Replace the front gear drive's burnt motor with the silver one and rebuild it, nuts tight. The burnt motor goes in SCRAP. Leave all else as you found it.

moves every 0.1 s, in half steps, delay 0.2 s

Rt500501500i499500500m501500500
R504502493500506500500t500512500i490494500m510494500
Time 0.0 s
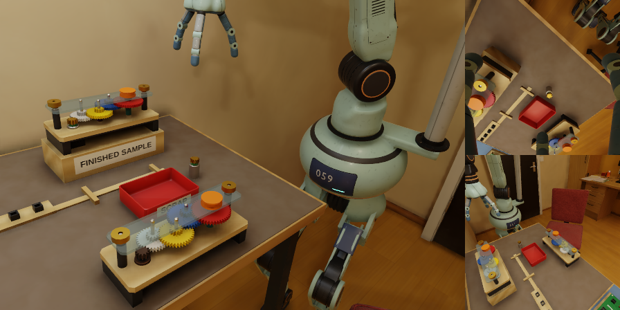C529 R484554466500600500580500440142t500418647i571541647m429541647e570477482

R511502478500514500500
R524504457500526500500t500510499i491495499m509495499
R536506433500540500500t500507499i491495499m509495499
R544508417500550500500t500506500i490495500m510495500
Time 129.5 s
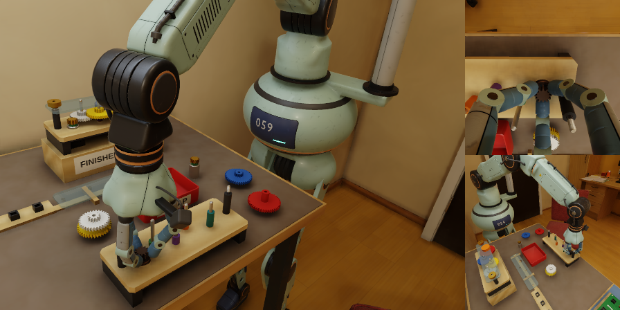C529 R474601351500600500403500476014t500486647i514508648m487508648e508496419

R500446500t500516491i479488486m521488485
R500434500
R500432500m520489487
R500432503
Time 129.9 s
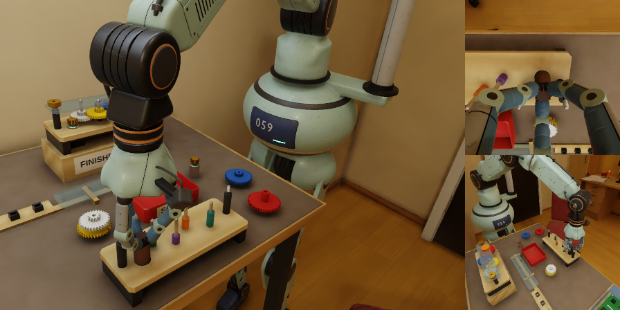C529 R474592351500600500403500476011t500487646i512507646m489506647e509492421

R500434513
R500444534
R497470571
R495496601
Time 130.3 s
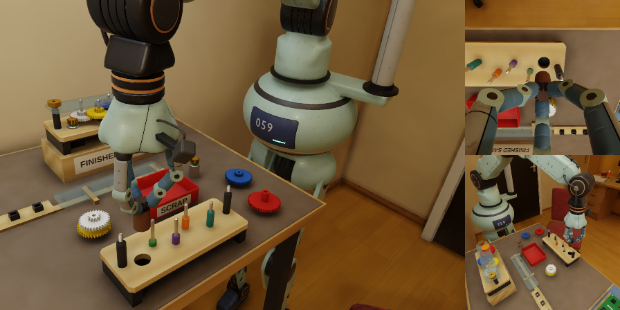C529 R474577353500600500403500476011t500487646i512507646m489506646e510484424

R495516611
R494530608
R496542604
R498548598
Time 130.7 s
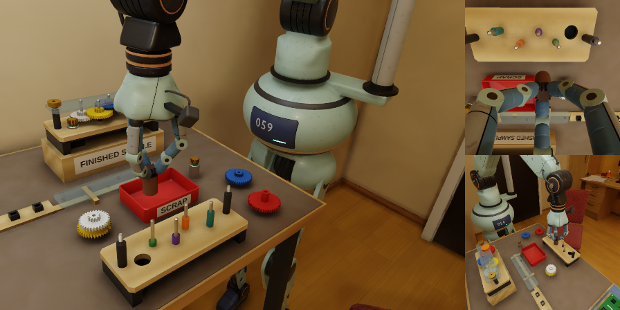C529 R473578374500600500403500476011t500487646i512507646m489506646e511469435

R496548597
R496542588
R497532566
R499520538
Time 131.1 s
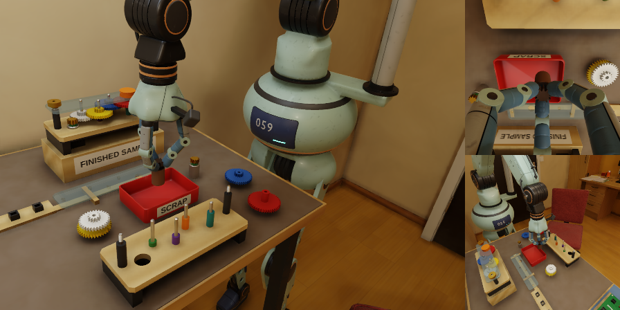C529 R472588395500600500403500476011t500487646i512507646m488506646e509462443

R500510518
Ri481488487m520491487
hold
hold
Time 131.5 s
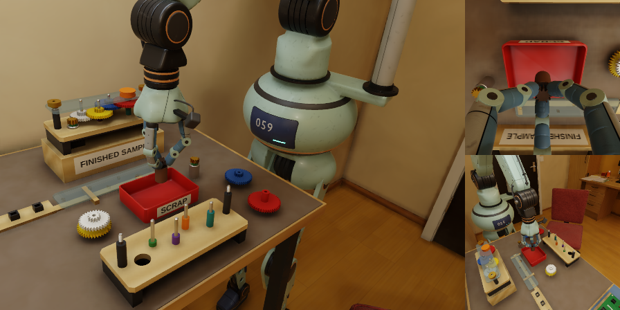C529 R472592403500600500403500476011t500487646i512507646m489506646e507461446

R500514500
R502530501497500500500
R500542500
R499546502
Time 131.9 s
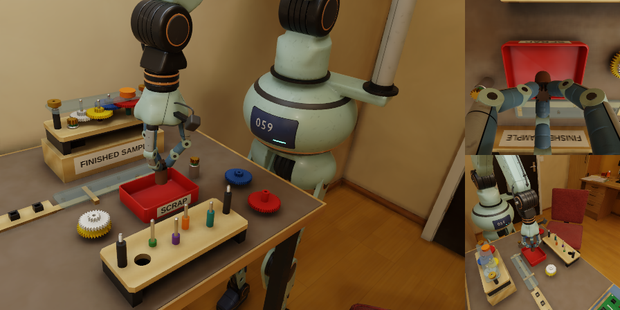C529 R472594403500600500403500476011t500487646i513507646m489507646e507462445

R500538500
R500524500
hold
R500502500
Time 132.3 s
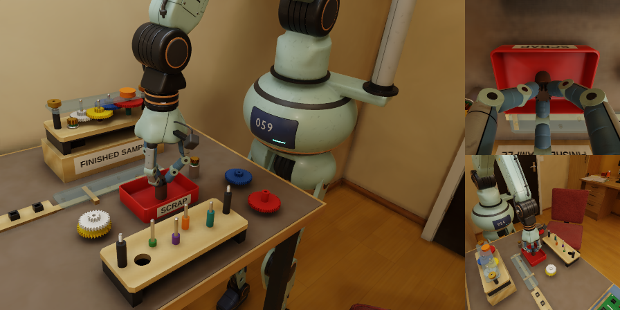C529 R472602403500600499403500476011t500487646i513507646m489507646e504467442

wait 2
Rt500511494i485491491m515492491
Rt500504498i495497497m505497497
Rt500499500i501500500m499501500
R500498500t500497500i503501500m498502500
R500488500t500495500i504502500m496502500
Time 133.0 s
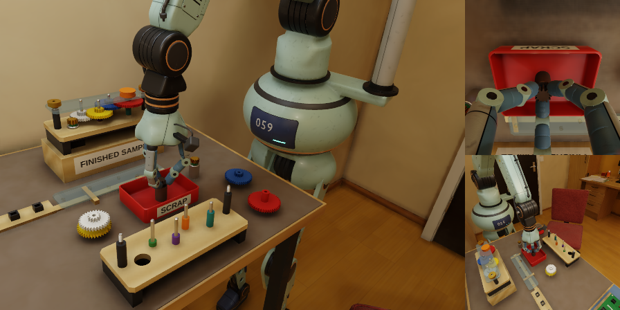C529 R472603403500600499403499476013t500486646i513507646m488507647e503468442

R502478504t500493500i506504500m493504500
R513470522i504503500m495503500
R526470546t500497500
R538484566
